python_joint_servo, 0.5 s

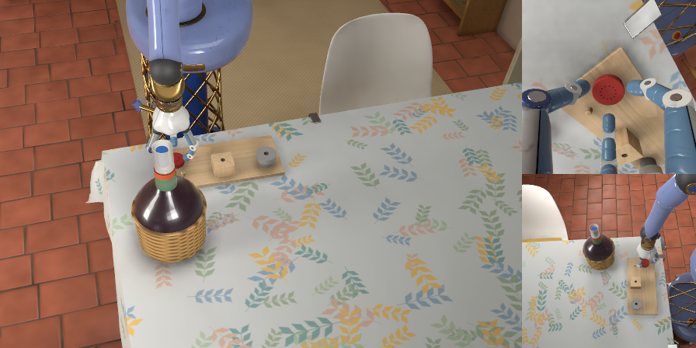R joints 2 44 -2 124 5 12 -127, 419 -22 48, 0 0 -100, -50 87 0, 52, tips 0 -35 146, 29 17 146, -29 17 146. Torso joints 587. Camera 1500 37 1084, -69 10 -72, 11 99 3
arm.servo_j([0.034, 0.770, -0.029, 2.172, 0.079, 0.202, -2.224])
arm.gripper.move(0.052)
arm.move_thumb(0.000, -0.035, 0.146)
arm.move_index(0.029, 0.017, 0.146)
arm.move_middle(-0.029, 0.017, 0.146)
torso.move(0.587)

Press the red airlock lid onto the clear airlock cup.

arm.servo_j([0.054, 0.810, -0.012, 2.160, 0.076, 0.172, -2.229])
arm.gripper.move(0.055)
arm.move_thumb(0.000, -0.036, 0.147)
arm.move_index(0.031, 0.017, 0.147)
arm.move_middle(-0.030, 0.018, 0.147)
